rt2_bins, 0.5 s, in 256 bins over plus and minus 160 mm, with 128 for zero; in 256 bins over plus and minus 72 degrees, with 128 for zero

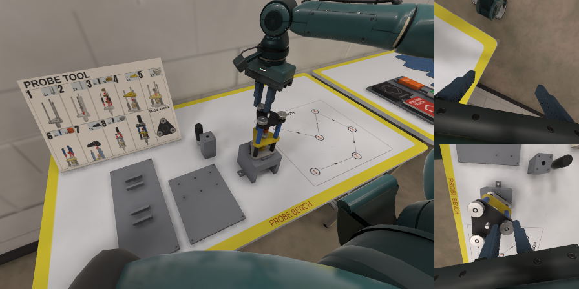R 464 -347 1038, 1 -1 -100, 96 27 0, 24. L 278 360 967, 0 -1 -100, -29 96 0, 110. Base. Head -26 46. Camera 102 -35 1355, 63 -30 -72, -43 -90 0

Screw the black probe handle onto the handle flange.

0 128 128 129 128 128 128 164 128 128 128 128 128 128 0 128 128 128 128 128
